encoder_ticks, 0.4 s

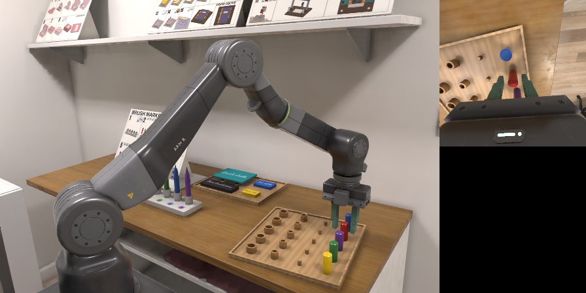R joints 24 58 61 0 61 -24, 611 -311 49, 0 0 -100, 1 -100 0, 38. Torso joints 480. Base. Camera -267 -615 529, 74 61 -27, 63 -78 -4
2316,2706,2744,2049,2742,1777,38,480,0,0,2048

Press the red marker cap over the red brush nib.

2315,2710,2744,2049,2737,1777,38,480,0,0,2048
